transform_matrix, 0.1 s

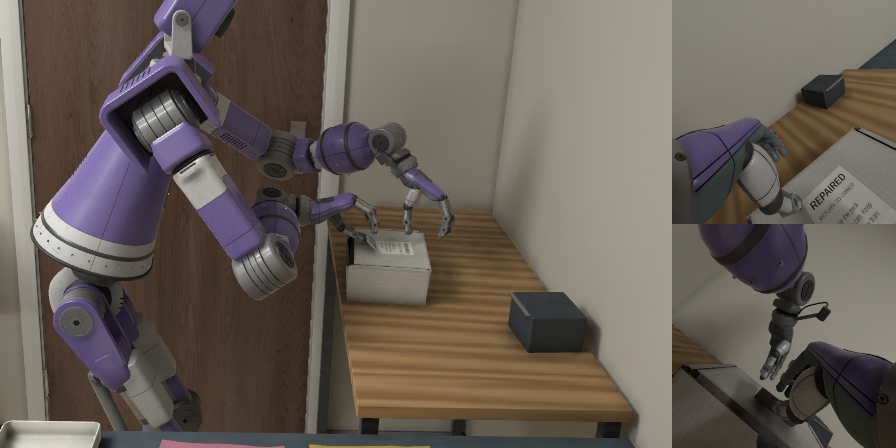R 471 10 115, 74 -7 -67, 67 2 74, 12, tips 15 33 124, 21 61 125, 4 60 125, -12 61 122. L 606 19 113, -4 -18 -98, -93 38 -3, 57, tips 15 -10 124, 21 -82 125, 4 -82 125, -12 -80 122. Base. Camera 111 -1710 748, 16 93 -33, 99 -15 6
right matrix: 0.040 0.674 0.737 0.471 0.997 0.016 -0.069 0.010 -0.059 0.738 -0.672 0.115; gripper: 0.012; thumb: 0.015 0.033 0.124; index: 0.021 0.061 0.125; middle: 0.004 0.060 0.125; ring: -0.012 0.061 0.122
left matrix: -0.375 -0.926 -0.038 0.606 -0.910 0.376 -0.176 0.019 0.178 -0.032 -0.984 0.113; gripper: 0.057; thumb: 0.015 -0.010 0.124; index: 0.021 -0.082 0.125; middle: 0.004 -0.082 0.125; ring: -0.012 -0.080 0.122
base: 0.000 0.000 0.000

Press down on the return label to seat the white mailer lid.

right matrix: 0.021 0.741 0.671 0.471 0.999 0.018 -0.051 0.011 -0.050 0.672 -0.739 0.113; ring: -0.012 0.060 0.121
left matrix: -0.397 -0.916 -0.059 0.598 -0.887 0.399 -0.231 0.037 0.236 -0.039 -0.971 0.117; gripper: 0.060; thumb: 0.015 -0.009 0.124; index: 0.021 -0.083 0.125; middle: 0.004 -0.085 0.125; ring: -0.012 -0.085 0.121
